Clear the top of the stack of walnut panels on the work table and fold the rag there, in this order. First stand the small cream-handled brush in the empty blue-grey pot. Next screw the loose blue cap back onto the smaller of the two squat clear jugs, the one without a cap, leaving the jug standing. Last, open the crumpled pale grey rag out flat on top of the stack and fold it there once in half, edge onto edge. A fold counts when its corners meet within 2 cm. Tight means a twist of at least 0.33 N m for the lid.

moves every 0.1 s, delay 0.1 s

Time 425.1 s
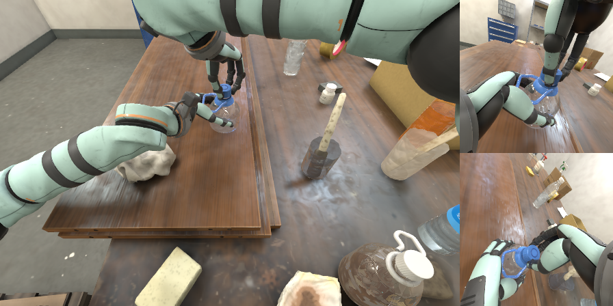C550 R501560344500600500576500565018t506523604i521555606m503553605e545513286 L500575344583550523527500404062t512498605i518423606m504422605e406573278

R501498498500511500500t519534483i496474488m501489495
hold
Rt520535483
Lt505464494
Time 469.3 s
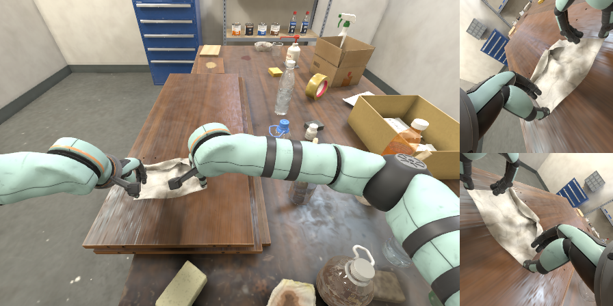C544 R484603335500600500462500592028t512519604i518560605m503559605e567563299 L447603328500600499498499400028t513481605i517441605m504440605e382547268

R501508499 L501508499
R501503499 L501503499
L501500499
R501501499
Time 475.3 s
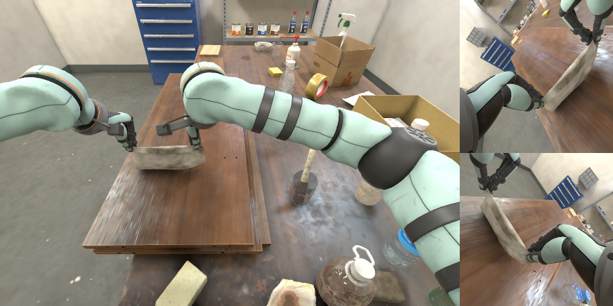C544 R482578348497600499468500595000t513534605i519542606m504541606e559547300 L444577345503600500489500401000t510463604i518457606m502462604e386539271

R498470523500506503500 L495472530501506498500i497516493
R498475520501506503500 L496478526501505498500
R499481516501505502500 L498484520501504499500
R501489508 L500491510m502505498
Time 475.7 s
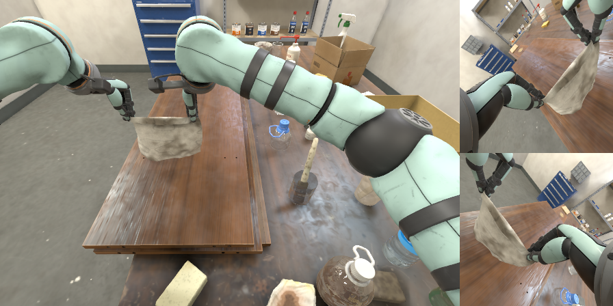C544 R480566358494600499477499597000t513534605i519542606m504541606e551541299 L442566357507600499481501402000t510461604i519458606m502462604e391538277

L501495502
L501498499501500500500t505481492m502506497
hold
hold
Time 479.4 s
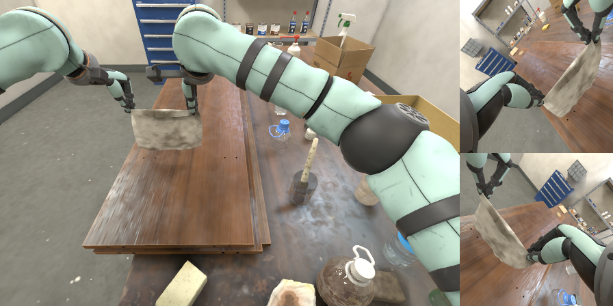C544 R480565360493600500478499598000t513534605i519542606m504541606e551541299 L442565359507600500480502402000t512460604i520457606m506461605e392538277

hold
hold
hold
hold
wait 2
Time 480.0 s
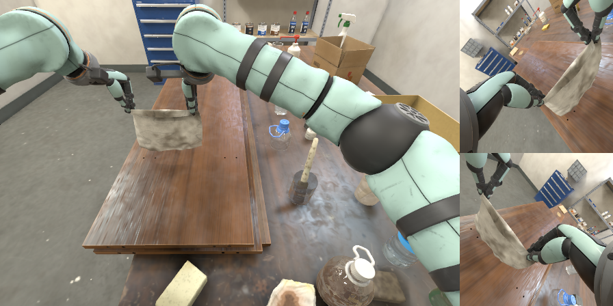C544 R480565360493600500478499598000t513534605i519542606m504541606e551541299 L442565359507600500480502402000t512460604i520456606m506461605e392538277

hold
hold
hold
hold
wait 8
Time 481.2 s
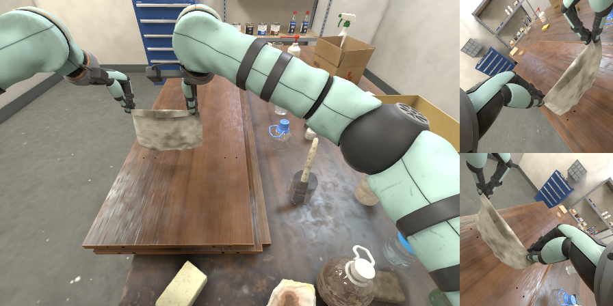C544 R480565360493600500478499598000t513534605i519542606m504541606e551541299 L442565359507600500480502402000t512460604i520456606m506461605e392538277

hold
hold
hold
hold
hold
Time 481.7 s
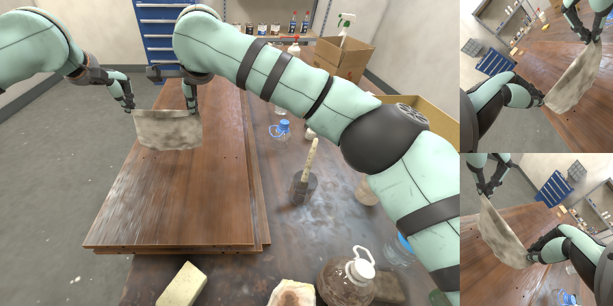C544 R480565360493600500478499598000t513534605i519542606m504541606e551541299 L442565359507600500480502402000t512460604i520456606m506461605e392538277

L501498498
hold
hold
hold
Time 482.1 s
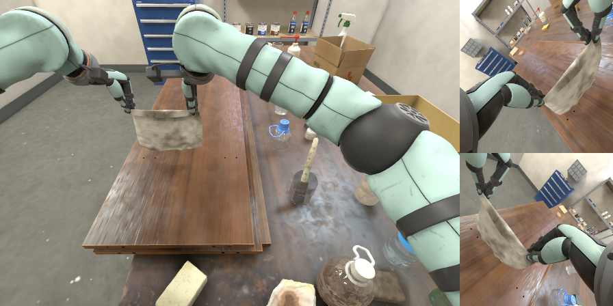C544 R480565360493600500478499598000t513534605i519542606m504541606e551541299 L442565359507600500480502402000t512460604i520456606m506461605e392538277

hold
hold
hold
hold
hold
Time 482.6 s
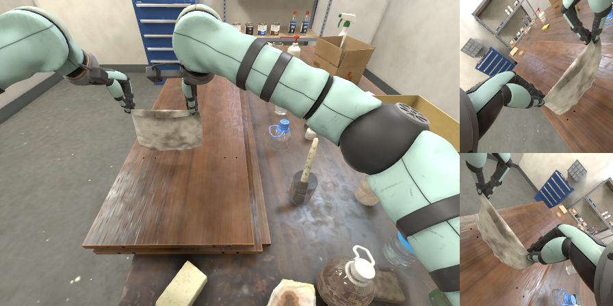C544 R480565360493600500478499598000t513534605i519542606m504541606e551541299 L442565359507600500480502402000t513461604i520456606m506461605e392538277

hold
hold
hold
R501506499 L501506499
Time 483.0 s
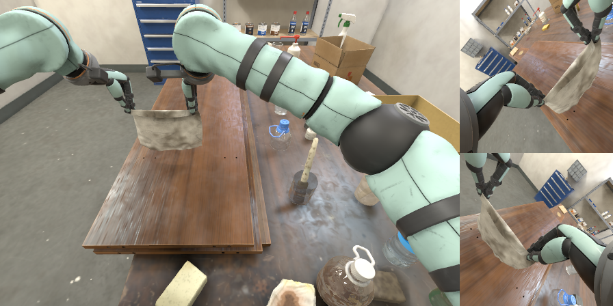C544 R480565360493600500478499598000t513534605i519542606m504541606e551541299 L442565359507600500480502402000t512461604i520456606m506461605e392538277

R501515499 L501514499
R501521498501500500500 L501521497501500500500
R501524494503500500500 L501524494503500499500
R502525487505500500500 L500523487505500500500
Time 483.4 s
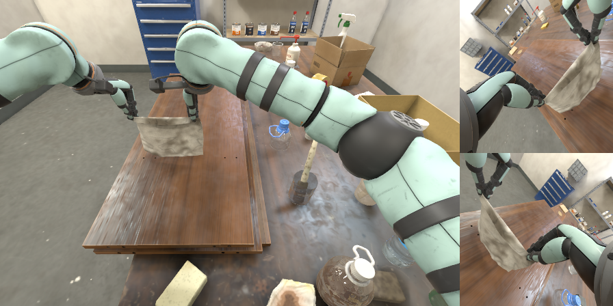C544 R480573359493600501478497598000t513534605i519542606m504541606e553546300 L442573359507600502480503402000t512461604i520456606m506461605e389543276

R502522482507500501500 L500521481507500500500
R502519478507500501500 L501519477507500500500
R501518475506500500500 L502518475506500500500
R501517475506500500500 L502517475506500500500e488503483
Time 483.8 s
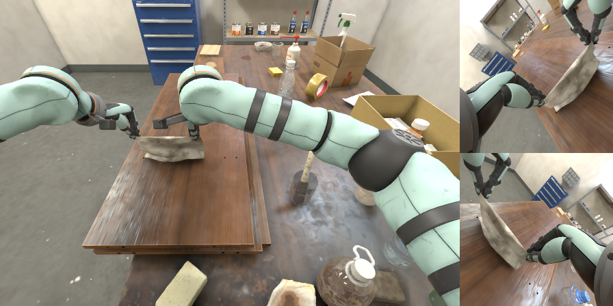C544 R481583352493599512478487597000t513534605i519542606m504541606e560553300 L442583351507599512480513403000t512461604i520456606m506461605e382546267

R502517475506500500500 L501516475506500500500
R502516475505500500500 L501515476505500500500
R501515476505500500500e504509499 L502515476505500500500
R501513477505500500500 L501513477505500500500
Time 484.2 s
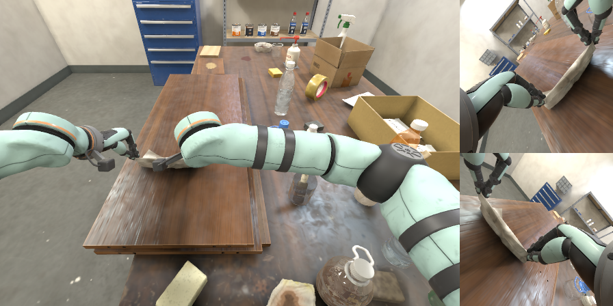C543 R481591342493598521478478595000t513534605i519542606m504541606e564559300 L442591341507597521480522405000t512461604i520456606m506461605e377547260

R501511477505500500500 L501512478504500500500
R501510478504500500500 L501511479504500500500
R501509480504500500500 L501509480504500500500
R501508481504500500500 L502507480504500500500
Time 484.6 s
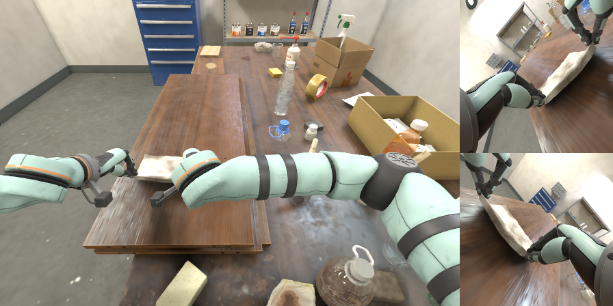C543 R481597332492596528478471593000t513534605i519542606m504541606e564563299 L442597332507596528480529406000t512461604i520456606m506461605e374549254

R501507481504500500500 L502505481504500501500
R502505484503500500500 L501504485503500501500
R502503488502500500500 L501504489502500500500
R501501493 L501501493
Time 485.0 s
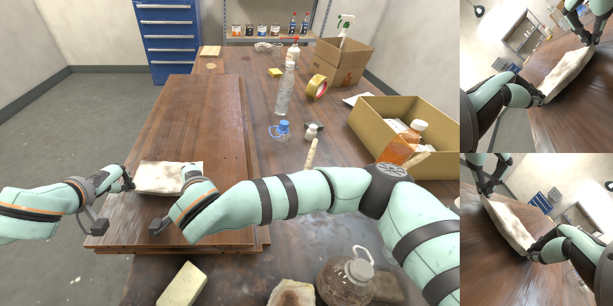C543 R481600325492594534478466591000t513534605i519542606m504541606e564567298 L442600325507594533480534408000t512461604i520456606m506461605e372550250

L501499497
hold
hold
hold
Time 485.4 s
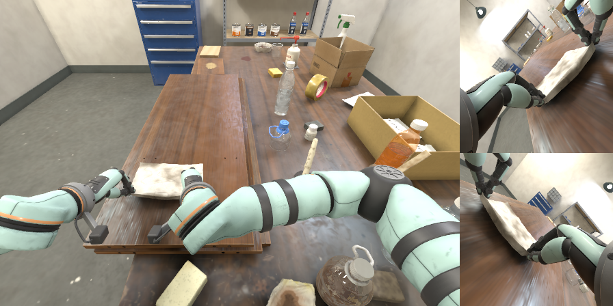C543 R481601324492594534478465591000t513534605i519542606m504541606e564568298 L442600324507594534480534408000t512461604i520456606m506461605e372550250

hold
hold
hold
hold
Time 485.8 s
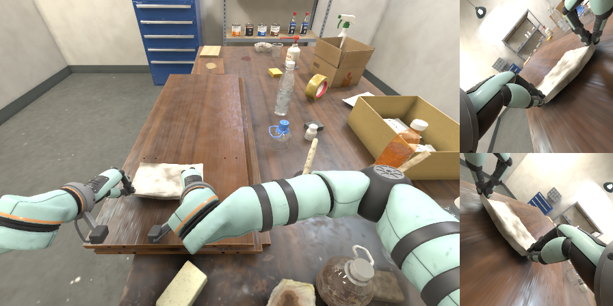C543 R481600324492594534478465591000t513534605i519542606m504541606e564568298 L442600324507594534480534408000t512461604i520456606m506461605e372550250

hold
hold
hold
hold
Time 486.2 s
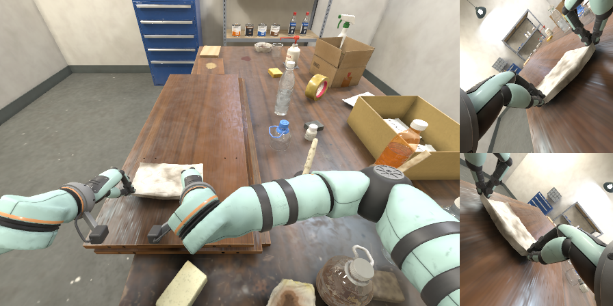C543 R481600324492594534478465591000t513534605i519542606m504541606e564568298 L442600324507594534480534408000t512461604i520456606m506461605e372550250

hold
hold
hold
hold
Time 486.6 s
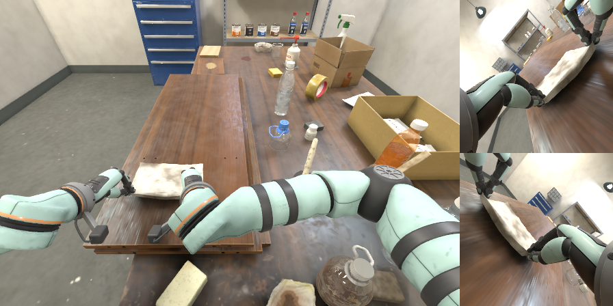C543 R481600324492594534478465591000t513534605i519542606m504541606e564568298 L442600324507594534480534408000t512461604i520456606m506461605e372550250

hold
hold
hold
hold
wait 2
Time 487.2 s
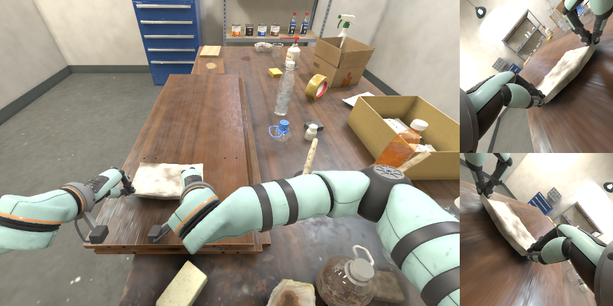C543 R481600324492594534478465591000t513534605i519542606m504541606e564568298 L442600324507594534480534408000t512461604i520456606m506461605e372550250

hold
hold
hold
hold
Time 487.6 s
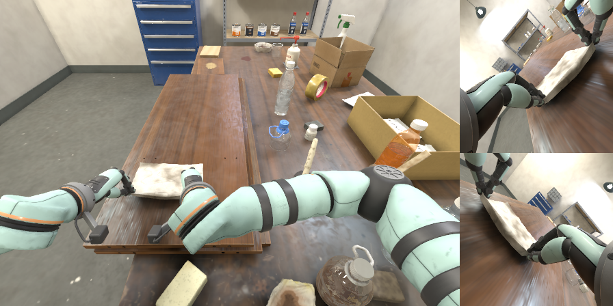C543 R481600324492594534478465591000t513534605i519542606m504541606e564568298 L442600324507594534480534408000t512461604i520456606m506461605e372550250

hold
hold
hold
hold
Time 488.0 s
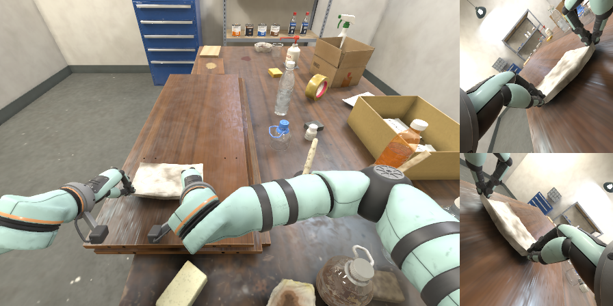C543 R481600324492594534478465591000t513534605i519542606m504541606e564568298 L442600324507594534480534408000t512461604i520456606m506461605e372550250

hold
hold
hold
hold
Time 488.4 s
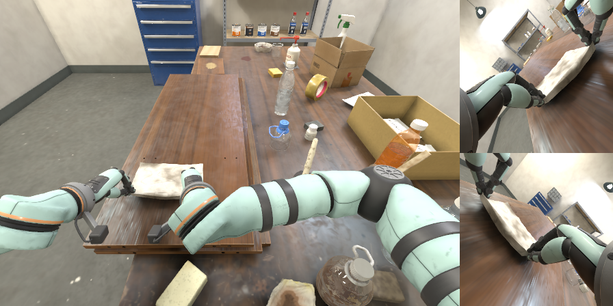C543 R481600324492594534478465591000t513534605i519542606m504541606e564568298 L442600324507594534480534408000t512461604i520456606m506461605e372550250

Ri497485493
Rt502516493i498491496m499498497 Lt502488495i497511496m498502498
Rt500499498i499505500m499509500 Lt501506499i498497499m498490500
Rt500486499i499512499m499519501 Lt501515500i498485500m498481501
Rt500483499i500518500m500517500 Lt501520500i499484499
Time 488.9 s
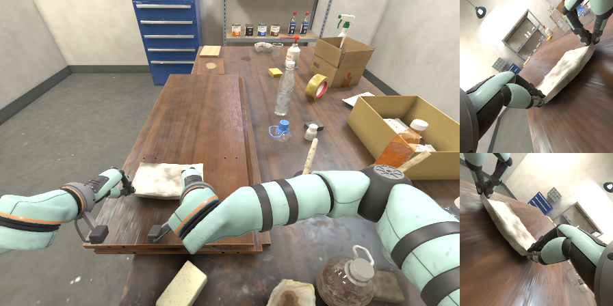C543 R481600324492594534478465591000t512534604i519545606m503545605e564568298 L442600324507594534480534408000t512461604i519454606m504459604e372550250

Rt500483500i499517499m500512499 Lt500523500i498484498m500486501
Rt500492500i500509500m500505499 Lt500512500i499493499m500492500
Lt500505500i499498500
hold
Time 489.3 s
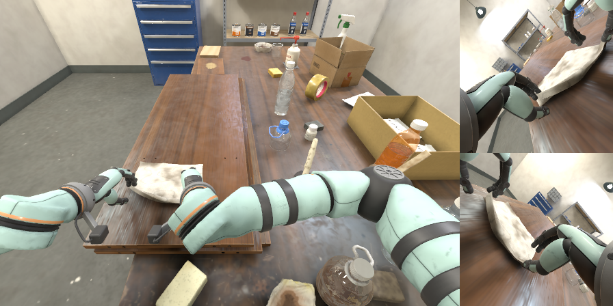C543 R481600324492594534478465591031t512518604i518561605m503561605e564568298 L442600324507594534480534408031t513483604i518438605m504441605e372550250

hold
Lt500499500
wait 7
R501498499 L500498499
R506493499e504494501 L495493499
R512487499e510490502 L490487499
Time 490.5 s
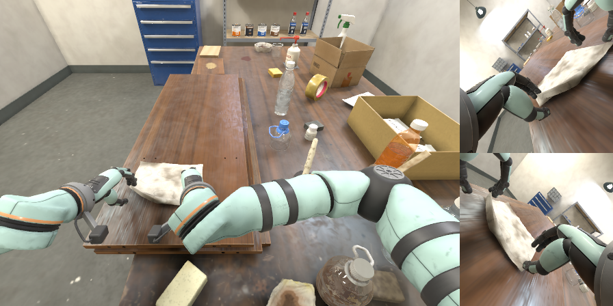C543 R481600324492594534478465591031t513517604i518561605m503561605e565567298 L442600324507594534480534408030t513482604i517439605m504439606e372548249

R516482498499496498500 L487482497499504501500
R517480497497491497500 L485480496496510503500
R511484495493485496500 L491484495493516505500
R502491494491479494500 L500491494491520506500
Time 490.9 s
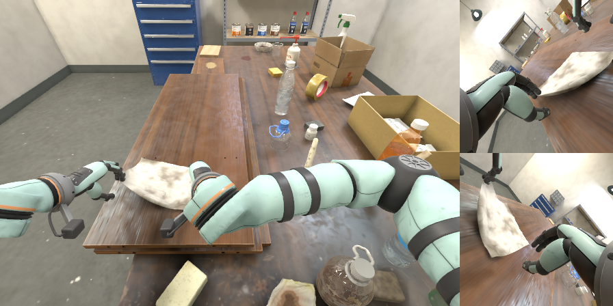C543 R487593324492595530468469590031t513518604i518561605m503561605e574560299 L436593323507596529469530410030t513482604i517439605m504439606e371537241

R497494494490477493500 L504495494490523506500
R496495494490477494500 L505495494490524506500
R496496494490476494500 L506495494490524505500
R496496494490475494500 L507496494491524505500
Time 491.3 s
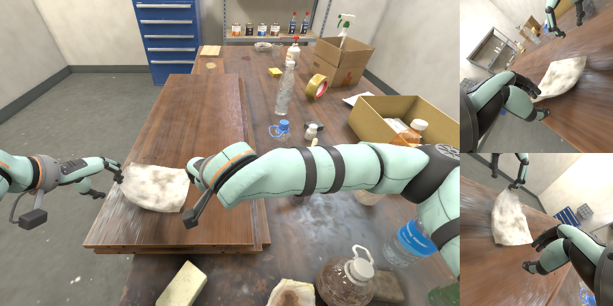C543 R486591320495599513437487576031t513518604i518561605m503561605e578555298 L437591320505599512438513423030t513482604i517439605m504439606e372536244

R495498495492475496500 L507498494493525505500
R495500496494475497500 L507501495494526504500
R495504497497474498500 L508504497496527503500
R495507498499474499500 L508507498498526502500
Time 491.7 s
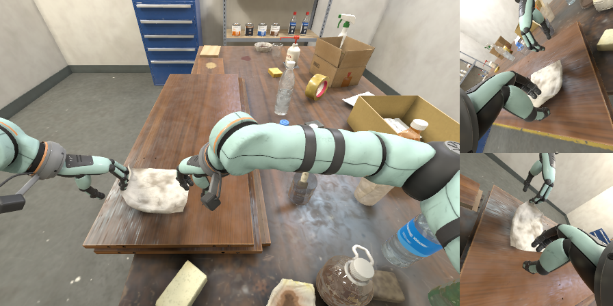C543 R484592318500600501412499547031t513518604i518561605m503561605e577556298 L439591318501600501412501452030t513482604i517439605m504439606e374540251

R495507498499478500500 L506507498499522500500e507511519
R497505499500483500500 L504505498500517500500
R499502499501490500500 L503502499501510500500
hold
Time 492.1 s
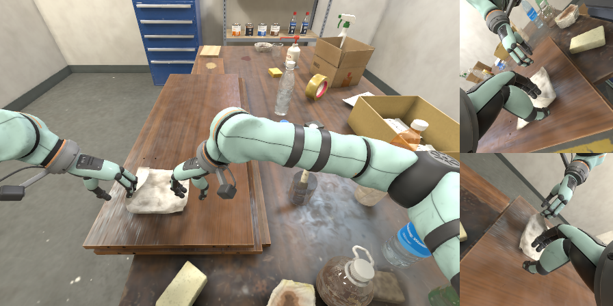C543 R482595318500600500402500518031t513518604i518561605m503561605e575560298 L441595317501600500402501481030t513482604i517439605m504439606e376544256

hold
hold
hold
L495498497
L488497496
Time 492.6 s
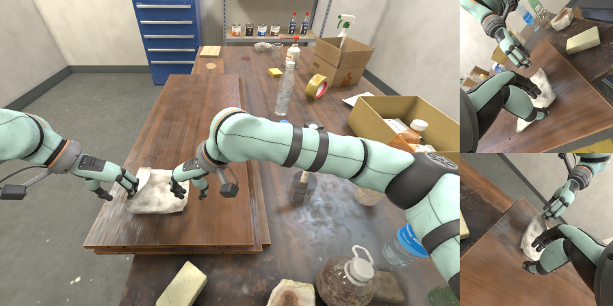C543 R482595318500600500401500517031t513518604i518561605m503561605e575560298 L441595318501600500402501482030t513482604i517439605m504439606e375544256

L483498495
L481500494
L482504494
L485507495499500501500
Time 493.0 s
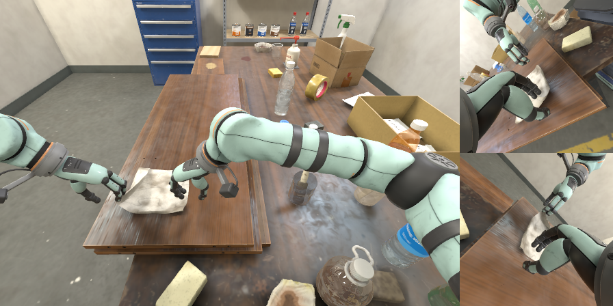C543 R482595318500600501401500517031t513518604i518561605m503561605e575560298 L433595316501600501402501482030t513482604i517439605m504439606e373542251

L487508495
L488509495
L490507496
L493505496
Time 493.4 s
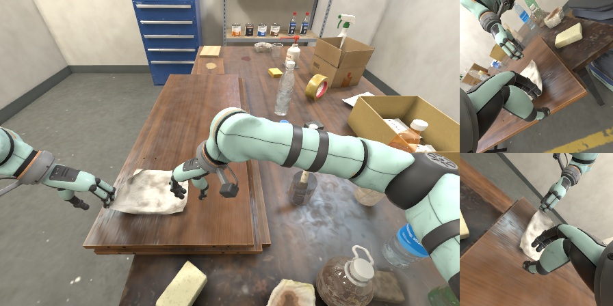C543 R482595318500600500401500517031t513518604i518561605m503561605e575560298 L427600314500600500402500482030t513482604i517439605m504439606e372542248

L496502497
hold
hold
hold
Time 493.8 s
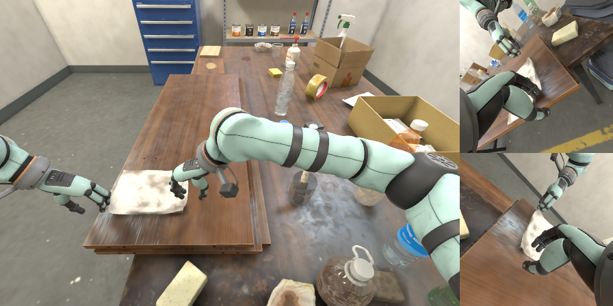C543 R482595318500600501401500517031t513518604i518561605m503561605e575560298 L425601313500600500402500482030t513482604i517439605m504439606e372542247

Li500490500m500506500
hold
Li500489500m500506500
Li500491500m500505500
hold
